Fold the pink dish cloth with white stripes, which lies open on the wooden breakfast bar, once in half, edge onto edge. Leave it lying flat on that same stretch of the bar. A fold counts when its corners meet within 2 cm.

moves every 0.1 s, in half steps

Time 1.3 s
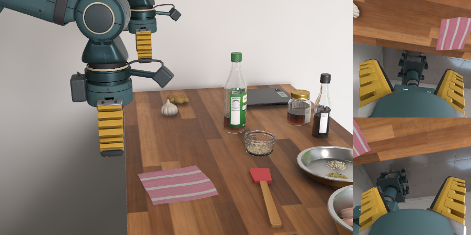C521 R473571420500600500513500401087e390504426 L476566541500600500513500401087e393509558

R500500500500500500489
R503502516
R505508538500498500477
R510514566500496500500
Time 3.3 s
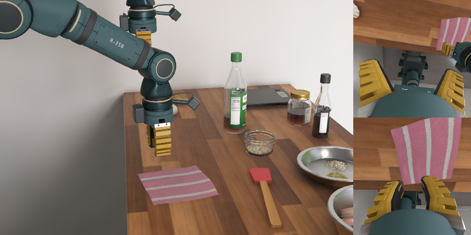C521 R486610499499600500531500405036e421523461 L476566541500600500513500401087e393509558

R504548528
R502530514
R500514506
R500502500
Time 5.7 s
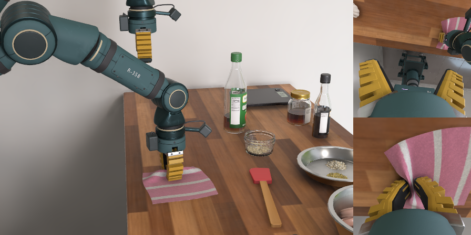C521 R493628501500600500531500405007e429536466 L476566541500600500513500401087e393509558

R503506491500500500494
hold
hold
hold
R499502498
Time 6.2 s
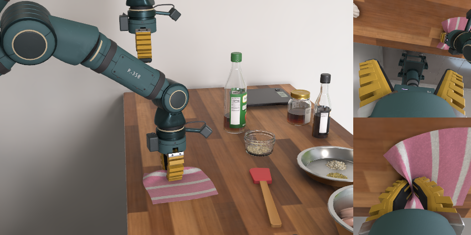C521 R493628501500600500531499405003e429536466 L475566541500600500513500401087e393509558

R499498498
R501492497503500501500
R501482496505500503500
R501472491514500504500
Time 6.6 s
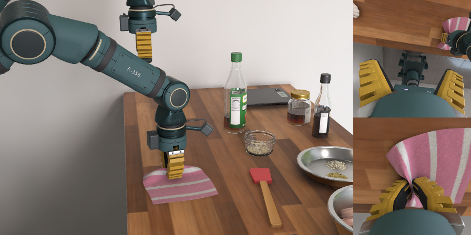C521 R493626500499600502531502405004e429536465 L476566541500600500513500401087e393509558

R505466488521500506500
R506470486526500509500
R505482488524500509500
R502492493516500505500
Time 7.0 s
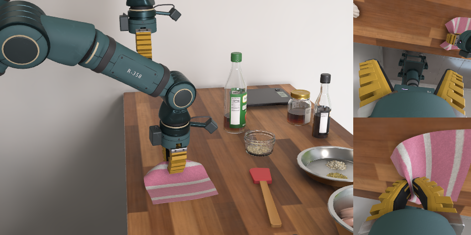C521 R494621497494598519530520407004e429535455 L476566541500600500513500401087e393509558

hold
hold
hold
hold
R503492489511500503500
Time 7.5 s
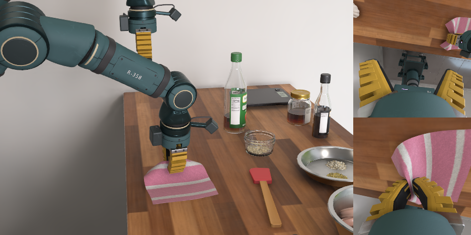C521 R494620497494598520530521407004e429535454 L476566541500600500513500401087e393509558

R506486479523502507500
R511486469528504510500
R511492467533502511500
R510500465535502510500
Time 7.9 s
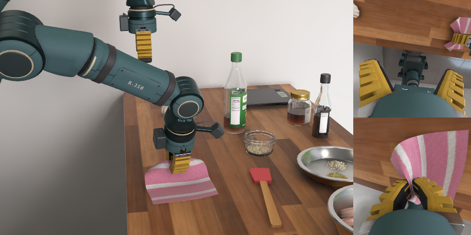C521 R496618492488592538527540412004e430539443 L476566541500600500513500401087e393509558

R510508464535504510500
R510518465535504510500
R509524468535504510500
R505524475530502508500
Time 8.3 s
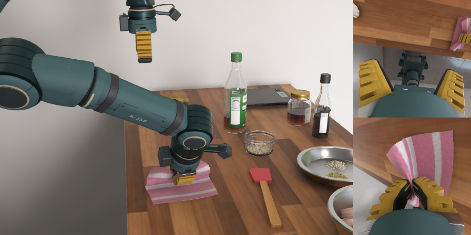C521 R498621485483578560521562425004e432549432 L476566541500600500513500401087e393509558

R505520482523502506531
R501508491514502504500
R501496497
hold
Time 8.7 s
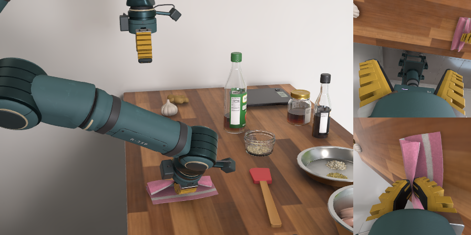C521 R498623482482570569518571432004e433554428 L476566541500600500513500401087e393509558

hold
R500500500
hold
hold
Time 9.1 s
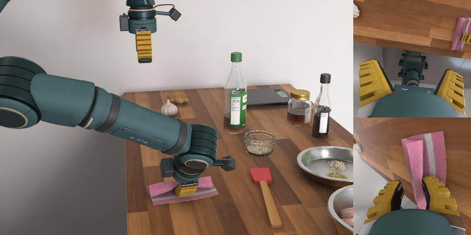C521 R498622483482570569518571432036e433554428 L476566541500600500513500401087e393509558

hold
R501492491493498498506
R502482480488498495521
R501466470482498495500
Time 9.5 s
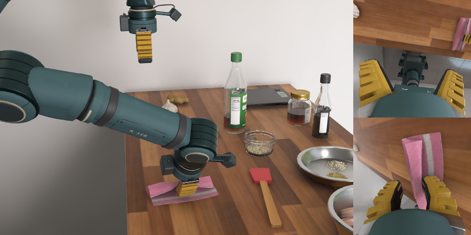C521 R499620480483575564520567428047e432551428 L476566541500600500513500401087e393509558

R495458464477498493540
R489446457470498490500
R483440457464496490512
R479436465461496489500
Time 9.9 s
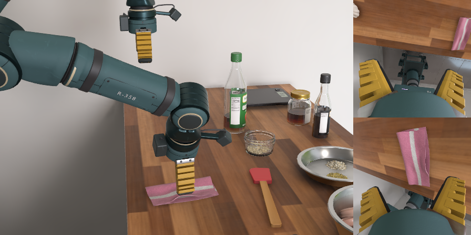C521 R496608471487588545525547416087e427538430 L476566541500600500513500401087e393509558

R480436475463496488500
R485442484468496491500
R491454492475498495500
R497474497487498498500
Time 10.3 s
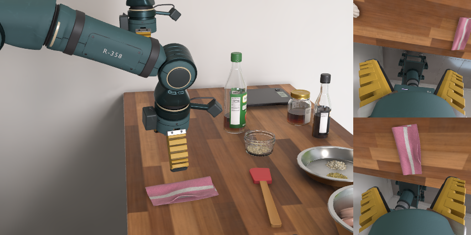C521 R493598468492596527529528409087e420525434 L476566541500600500513500401087e393509558

hold
R500500500498500501500
hold
hold
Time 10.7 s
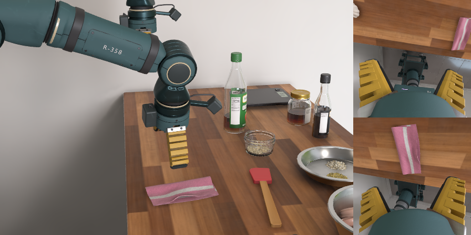C521 R493597468492597525530526408087e419525435 L476566541500600500513500401087e393509558

hold
hold
hold
hold
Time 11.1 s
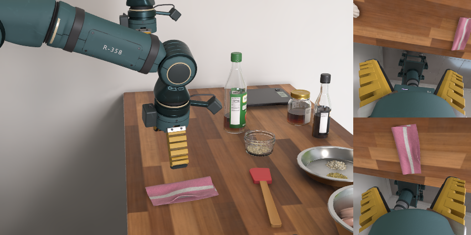C521 R493597468492597525530526408087e419525435 L476566541500600500513500401087e393509558

hold
hold
hold
hold
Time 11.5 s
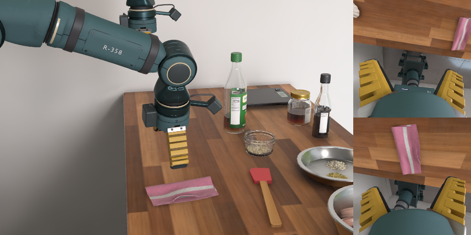C521 R493597468492597525530526408087e419525435 L476566541500600500513500401087e393509558

done
